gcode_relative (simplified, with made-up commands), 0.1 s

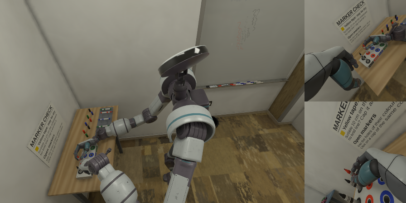R 761 46 915, 4 100 -2, 100 -4 1, 10, tips 21 45 153, 34 75 154, 9 75 155. L 581 228 1045, 0 0 -100, -94 34 0, 40, tips 21 -28 153, 34 -88 154, 9 -88 154. Base. Camera 189 689 2056, -1 -72 -69, -100 6 -5

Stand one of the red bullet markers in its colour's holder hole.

T1 G91 G1 X0.1 Y-0.3 Z-4.9 A0.0 B0.0 C0.0 S0.0
T2 G91 G1 X0.0 Y0.0 Z0.0 A0.0 B0.0 C0.0 S39.9
